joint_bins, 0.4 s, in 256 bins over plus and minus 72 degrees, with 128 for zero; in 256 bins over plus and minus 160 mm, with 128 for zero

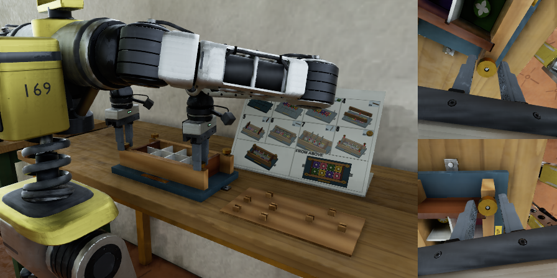R joints 76 49 -93 134 74 -87 163, 296 -148 931, 0 0 -100, -97 -22 0, 34. L joints 108 39 -127 134 -98 62 -163, 292 143 929, 0 0 -100, -97 -25 0, 34. Torso joints 460. Base. Camera -335 -616 1233, 78 55 -29, 57 -82 0

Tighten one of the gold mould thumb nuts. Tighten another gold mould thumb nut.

134 127 121 128 130 132 51 79 123 131 133 128 127 133 204 79 128 128 128 128
